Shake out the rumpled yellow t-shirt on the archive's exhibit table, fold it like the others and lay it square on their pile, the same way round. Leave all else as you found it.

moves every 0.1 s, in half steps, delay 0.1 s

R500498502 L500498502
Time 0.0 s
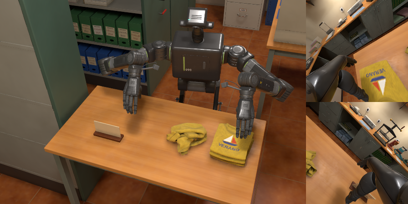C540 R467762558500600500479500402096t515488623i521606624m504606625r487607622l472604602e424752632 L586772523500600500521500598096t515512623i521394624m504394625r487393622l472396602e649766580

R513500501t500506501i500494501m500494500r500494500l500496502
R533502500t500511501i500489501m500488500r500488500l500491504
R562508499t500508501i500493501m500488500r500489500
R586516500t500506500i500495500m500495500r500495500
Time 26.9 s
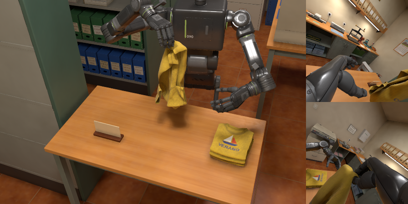C540 R511681561526591467555458428001t517538625i521556627m504552628r488547622l472549610e437699629 L558732531413530540541500591083t515502625i521404625m504404625r488403622l473403606e626758598

R546494530501494498500 L492474500503528505500
R544494528501488498500 L493474504503528503500
R543494526503484495500 L491474506503528503500
R543494525503484495500 L490474509503530503500
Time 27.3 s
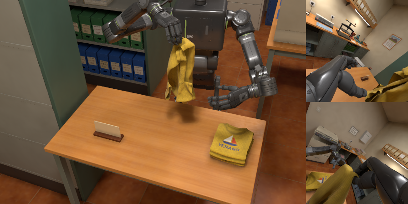C540 R519681567528591469558458430001t518538625i521556627m504552628r488547622l472549610e440698627 L556727531422526556558500581083t515502625i521404625m504404625r488403622l473403606e621750591

R545494524502484493500 L490474511505528503500
R545494524501484494500 L489474513505528503500
R545496524501484496500 L487474515505528505500
R547496524503484495500 L486476518503530505500
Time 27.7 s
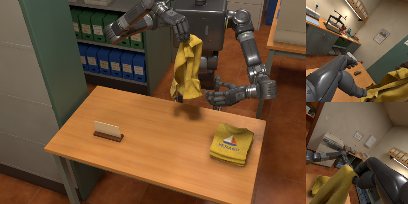C540 R528680571535590473563456436001t518538625i521556627m504552628r488547622l472549610e443699623 L555723533433522571573499568083t515502625i521404625m504404625r488403622l473403606e616741586

R544496522503484495500 L486476518503528503500
R542496519503484495500 L488476517503526503500
R532496515501488496500 L490480517502520501500
R523498511501492498500 L493486514502514501500
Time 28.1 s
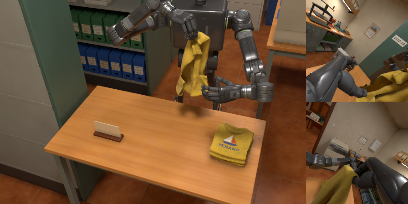C540 R536680574539589478568456442000t518538625i521556627m504551628r488547622l472549610e446699621 L553719536446519582583500555083t515502625i521404625m504404625r488403622l473403606e611735583

R512498507500496498500 L496492509500508500500
hold
hold
hold
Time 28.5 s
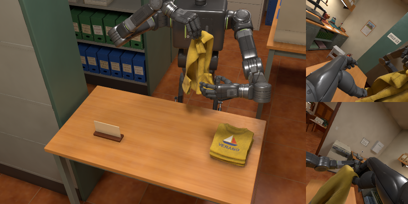C540 R539680575541589480570455444000t518538625i521556627m504551628r488547622l472549610e448700619 L552717538451518586587500549083t515502625i521404625m504404625r488403622l473403606e609732582

hold
hold
hold
hold
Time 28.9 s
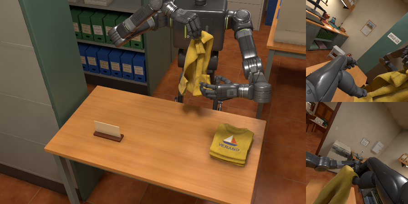C540 R539680575542589480570455444000t518538625i521556627m504551628r488547622l472549610e447700619 L552717538451518585587500549083t515502625i521404625m504404625r488403622l473403606e609732582

hold
hold
hold
hold
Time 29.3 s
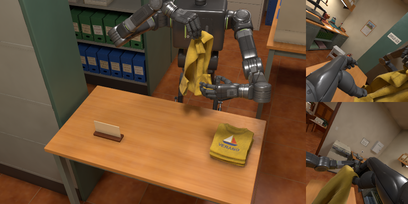C540 R539680575542589480570455444000t518538625i521556627m504551628r488547622l472549610e447700619 L552717538451518585587500550083t515502625i521404625m504404625r488403622l473403606e609732582

hold
hold
hold
hold
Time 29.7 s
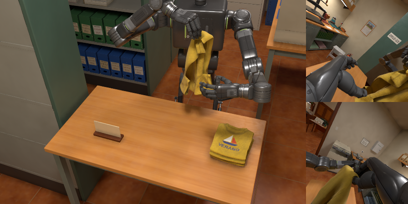C540 R539680575542589480570455444000t518538625i521556627m504551628r488547622l472549610e447700619 L552717538451518585587500550083t515502625i521404625m504404625r488403622l473403606e609732582

hold
hold
hold
hold
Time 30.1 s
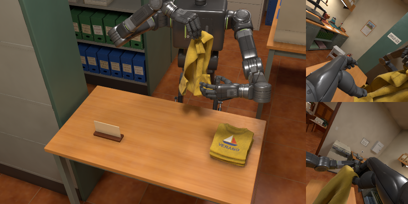C540 R539680575542589480570455444000t518538625i521556627m504551628r488547622l472549610e447700619 L552717538451518585587500550083t515502625i521404625m504404625r488403622l473403606e609732582

hold
hold
hold
hold
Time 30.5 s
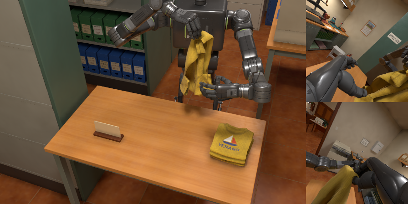C540 R539680575542589480570455444000t518538625i521556627m504551628r488547622l472549610e447700619 L552717538451518585587500550083t515502625i521404625m504404625r488403622l473403606e609732582

hold
hold
hold
hold
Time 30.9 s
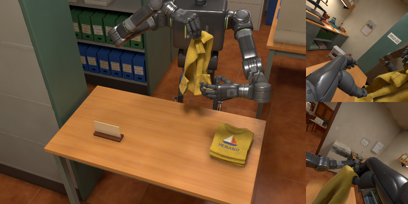C540 R539680575542589480570455444000t518538625i521556627m504551628r488547622l472549610e447700619 L552717538451518585587500550083t515502625i521404625m504404625r488403622l473403606e609732582

hold
L499496504r500501500l500504502
L498492511t500495500i500506500m500506500r500506500l500511503
L496484519500502500500t500489500i500511500m500512500r500512500
L495474530498504500500t500489500i500511500m500512500r500511500
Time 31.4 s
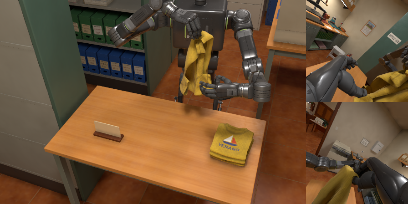C540 R539680575542589480570455444000t518538625i521556627m504551628r488547622l472549610e447700619 L552716539451518585587500549077t515499625i521408626m504407625r488407622l473411608e609732582

L492466537498506499500t500496500i500502500m500501500r500505500l500500501
L492460543498508499500t501481498i500510499m500504499r500503500l500501500
L491458547498508499500t500498500i500502500m500502500l500501500
L491456549496508499500t500488499i500508500m500507500e509506502
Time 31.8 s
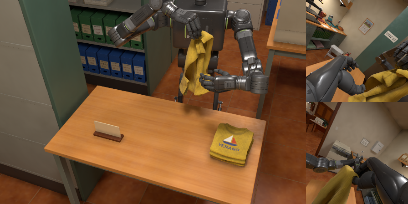C540 R539680575542589480570455444000t518538625i521556627m504551628r488547622l472549610e447700619 L550709547456520587589500545049t516482624i521420625m504416625r488416622l473415609e609735583

L491456549496508499500t499507500i500497500m500501500e516500500
L491456549498508499500e512496499
L491456547498508499500m500498500
L490458546498506499500
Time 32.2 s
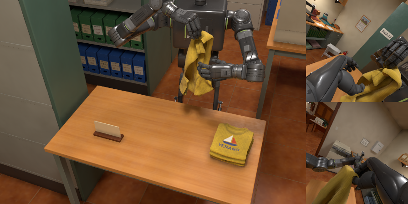C540 R539679576542589480570455444000t518538625i521556627m504551628r488547622l472549610e448700619 L549701556460522589591500541056t515488624i521417625m504417625r488417622l472415609e611736583

L492462543496506499500
L494468534498506499500
L496476526
L497486515500502500500
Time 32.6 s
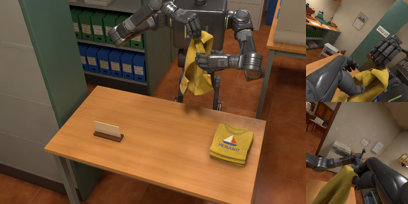C540 R539680576542589480570455444000t518538625i521556627m504551628r488547622l472549610e447700619 L547695562464524590593500537057t515489624i521417625m504417625r488417622l472415609e610735583

hold
hold
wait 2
L498500507t500499500i500501500m500501500r500504500l500504500
L497504513t501489500i500506500m500503500
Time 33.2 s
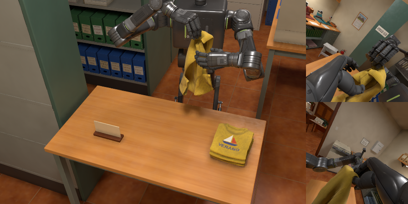C540 R539680575542589480570455444000t518538625i521556627m504551628r488547622l472549610e447700619 L547695563464524590593500537057t515489624i521417625m504417625r488417622l472416609e610735583

L493506522t500497500i500503500m500502500r500502500l500502500
L492508527t500493500i500504500m500502500r500501500l500501500
L491508531t500502500i500501500m500502500
L489510531t500502500
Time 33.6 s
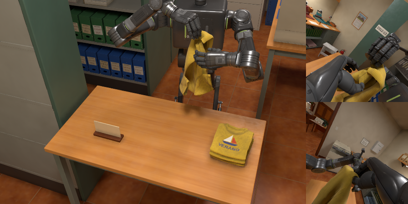C540 R539680575542589480570455444000t518538625i521556627m504551628r488547622l472549610e447700619 L546697567464524590593500537047t515482624i521422625m504420625r488420622l472419609e611739584

L489510531
L491510531
L494506524
L494504518
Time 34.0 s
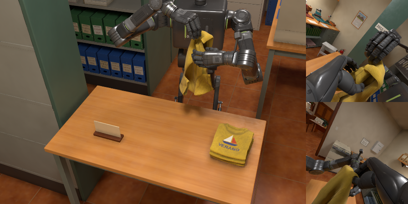C540 R539680575542589480570455444000t518538625i521556627m504551628r488547622l472549610e447700619 L544699572464524590593500537049t515485624i521422625m504421625r488420622l472419609e611743586

L497502511
hold
hold
hold
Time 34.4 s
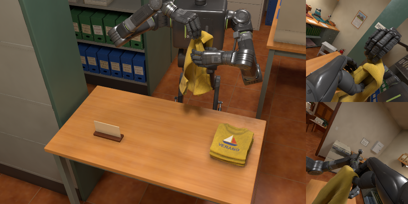C540 R539680575542589480570455444000t518538625i521556627m504551628r488547622l472549610e447700619 L543699574464524590593500537049t515485624i521422625m504421625r488420622l472419609e611744587

hold
hold
hold
hold
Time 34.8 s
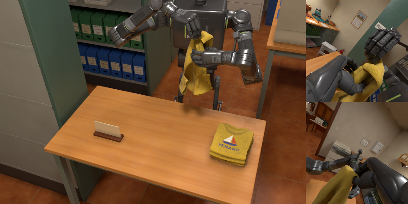C540 R539680575542589480570455444000t518538625i521556627m504551628r488547622l472549610e448700619 L543699574464524590593500537049t515485624i521422625m504421625r488420622l472419609e611744587

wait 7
Lt500497500i500503500m500503500r500503500l500504500
Lt500495500i500505500m500505500r500505500l500505500
Lm500505500r500505500l500505500
Lt500496500i500505500m500505500r500505500l500505500
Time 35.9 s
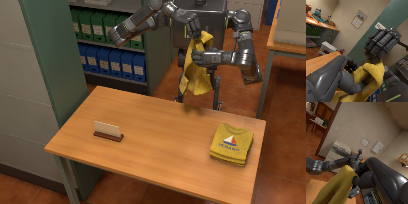C540 R539680575542589480570455444000t518538625i521556627m504551628r488547622l472549610e447700619 L543699574464524590593500537042t515482624i521425625m504424625r488424622l472423609e611744587

Lt500497500i500504500m500505500r500505500l500505500
Lt500497500i500504500m500505500r500505500l500505500
Lt500496500i500504500m500505500r500505500l500505500
Lt500496500i500504500m500505500r500505500l500505500
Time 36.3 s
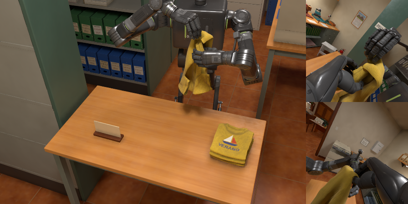C540 R539680575542589480570455444000t518538625i521556627m504551628r488547622l472549610e447700619 L543699574464524590593500537033t515478624i521430625m504430625r488430622l472429609e611744587

Lt500496500i500504500m500505500r500505500l500505500
Lt500496500i500504500m500505500r500505500l500505500
Lt500496500i500504500m500505500r500505500l500505500
Lt500496500i500504500m500505500r500505500l500505500
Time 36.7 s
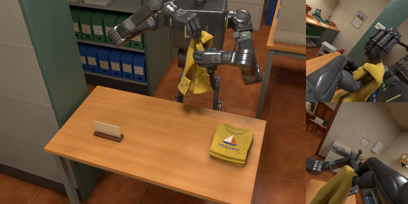C540 R539680575542589480570455444000t518538625i521556627m504551628r488547622l472549610e447700619 L543699574464524590593500537024t515474624i521435625m504436625r488435622l472434609e611744587

Lt500496500i500505500m500505500r500505500l500505500
Lt500496500i500505500m500505500r500505500l500505500
Lt500495500i500505500m500505500r500505500l500505500
Lt500495500i500505500m500505500r500505500l500505500
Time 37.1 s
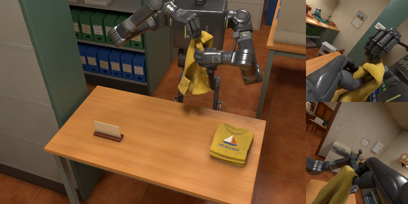C540 R539680575542589480570455444000t518538625i521556627m504551628r488547622l472549610e447700619 L543699574464524590593500537014t515469624i521440625m504442625r488441622l472441609e611744587

Lt500495500i500505500m500505500r500505500l500505500
Lt500495500i500505500m500505500r500505500l501505500
Lt500495500i500505500m500505500r500505500l501505500
Lt500495500i500506500m500506500r500505500l500504500
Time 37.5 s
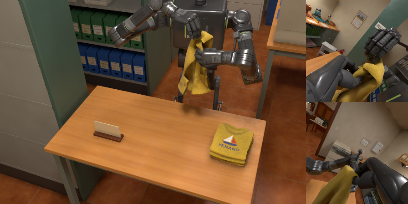C540 R539680575542589480570455444000t518538625i521556627m504551628r488547622l472549610e447700619 L543699574464524590593500537002t515464625i521446626m504448626r488448622l472447609e611744587

Lt500493499i500507498r500504500l500503500
Lt500495499i500504499m500502499
Lt502476491i499512495m501508495
Lt504460480i498520490m501513492
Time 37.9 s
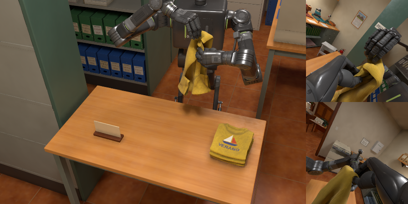C540 R539680575542589480570455444000t518538625i521556627m504551628r488547622l472549610e447700619 L543699574464524590593500537000t515465626i521450626m504450627r488453622l472451609e611744587

Lt506451471i497527486m501516491
hold
hold
Li497529485
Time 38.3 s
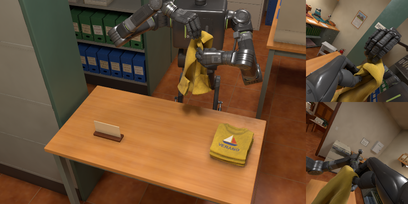C540 R539680575542589480570455444000t518538625i521556627m504551628r488547622l472549610e447700619 L543699574464524590593500537000t515461625i521448626m504452626r488453622l472451609e611744587

hold
hold
hold
hold
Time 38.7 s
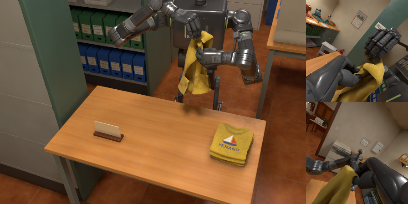C540 R539680575542589480570455444000t518538625i521556627m504551628r488547622l472549610e447700619 L543699574464524590593500537000t516460625i522448626m504452626r488453622l472451609e611744587

hold
hold
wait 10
R493498504499504502500 L502494493495496497500
R481500507499508502500 L506490482491494496500
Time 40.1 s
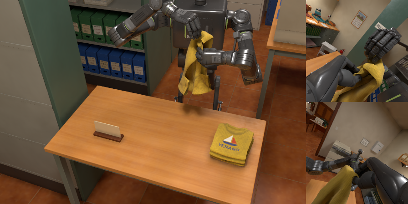C540 R539680575541589480569455444000t518538625i521556627m504551628r488547622l472549610e447700620 L543699573464525590593500538000t516460625i522448626m504452626r488453622l472451609e611744586

R467500508497512505500 L508484467486488493500
R457502508496516507500 L510482458481484490500
R452500507494518508500 L509478453479480489500
R452502505494520508500 L508476457477480489500
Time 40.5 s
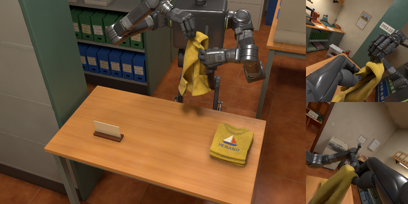C540 R532680576536590474566456439000t518538625i521556627m504551628r488547622l472549610e444699623 L545697566458535584589499545000t516460625i522447626m504452626r488453622l472451609e613738584

R453502503498518507500 L504478464476478487500
R457500500499516504500 L504478472476476487500
R457500500499512502500i498469485 L501480477478476485500
R457498500499510502500 L501480479478476485500
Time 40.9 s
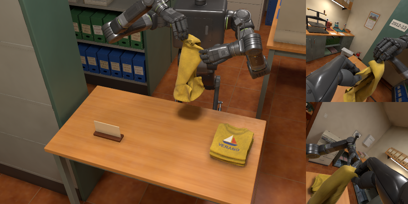C540 R524681575530590468560456433000t519539625i521558627m504551627r488547622l472549610e439699628 L544694559451551571582500557000t516459625i522446627m504452626r488453622l472451609e615730581

R456498498500508502500 L501482479480474484500
R456498498502508501500t502544472i497465484 L503482479480474486500
R456498496502508501500i497462483m501487492 L504482481480474486500
R455498494502508501500t500535476m500499499 L504482483480476486500
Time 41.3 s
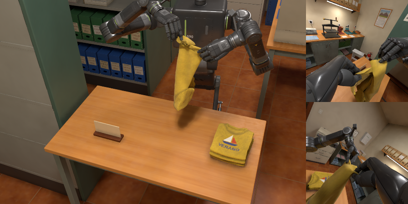C540 R516682574528590467556456430000t521551622i522567629m505535618r488547622l472549610e435700632 L542691556447565555572501569000t516459624i522446627m504453626r488453622l472451609e618724580

R457498494500508502500m500501501 L504482483480474484500
R459498491500510502500t501530479 L503482485480474484500
R458496490500510502500t500529479 L501482487478474485500
R460496489502510501500 L500482490478474485500
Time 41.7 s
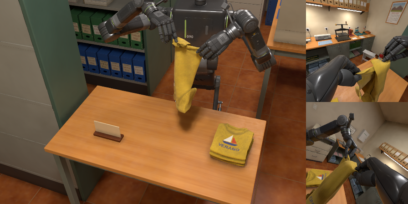C540 R509683571526590465552457426000t521557619i523573630m505535619r488547622l472549610e433701635 L541688553446576536560504580000t516459624i522446627m504453626r488453622l472451609e619718579

R462498487502508501500 L500484492480474484500
R465498484500508502500t500524482 L499484494480474484500
R469498483500508502500 L497486497480476486500
R471498484500510502500 L496488499482478486500
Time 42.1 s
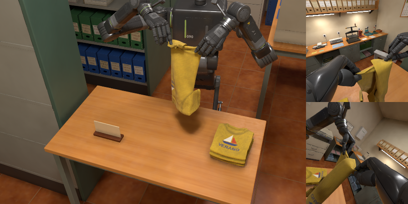C540 R503683567523591465548458423000t521559618i524573630m505535619r488547622l472549610e431701636 L538685551451586515546512588000t516459624i522446627m504453626r488453622l472451609e619710579

R476498487500508502500 L498490500485482489500
R481498490500506502500 L502492501490486492500
hold
L510496498498496499500
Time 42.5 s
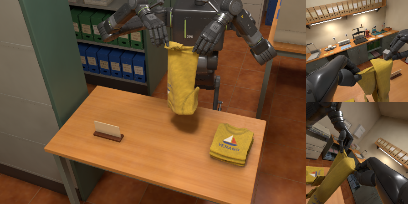C540 R501684565522591464546458422000t521559618i524573630m505535619r488547622l472549610e431701636 L536684551455589504539516591000t516459624i522446627m504453625r488453622l472451609e617707578

L512496497
R492496502
hold
hold
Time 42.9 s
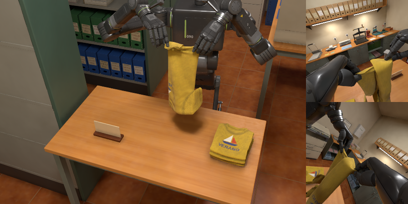C540 R501684565522591464546458422000t521559618i524573630m505535619r488547622l472549610e431701636 L536684551455589503539516591000t516459624i522446627m504453625r488453622l472451609e617707578

hold
hold
hold
hold
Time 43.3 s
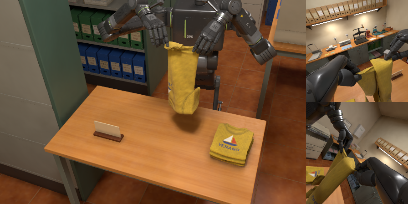C540 R501683565522591464546458422000t521559618i524573630m505535619r488547622l472549610e431701636 L536684551455589503539516591000t516459624i522446627m504453625r488453622l472451609e617707578

hold
hold
hold
hold
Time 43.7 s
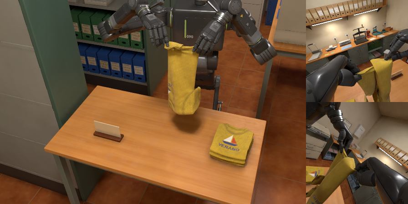C540 R501683565522591464546458422000t521559618i524573630m505535619r488547622l472549610e431701636 L536684551455589503539516591000t516459624i522446627m504453625r488453622l472451609e617707578

hold
hold
hold
hold
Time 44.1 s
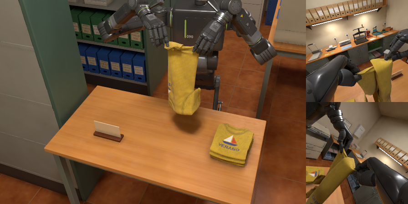C540 R501683565522591464546458422000t521559618i524573630m505535619r488547622l472549610e431701636 L536684551455589503539516591000t516459624i522446627m504453625r488453622l472451609e617707578

hold
hold
hold
hold
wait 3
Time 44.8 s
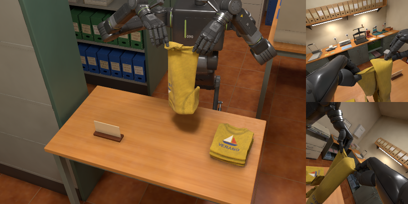C540 R501683565522591464546458422000t521559618i524573630m505535619r488547622l472549610e431701636 L536684551455589503539516591000t516459624i522446627m504453625r488453622l472451609e617707578

hold
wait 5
R486486503500504502500 L500486500499498502500
R481472505500508502500 L489472505497496505500
R473454507500510500500 L475454508494494510500
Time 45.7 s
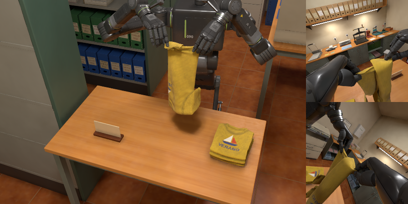C540 R500683565522591464546458421000t521559618i524573630m505535619r488547622l472549610e431701636 L536684551454589503539517591000t516459624i522446627m504453625r488453622l472451609e617707578

R469444508500512500500 L464442513491492513500
R467438508500512502500 L456436515489490515500
R468440506500512502500 L456436515491492514500
R474448504500510500500 L464446513493494512500
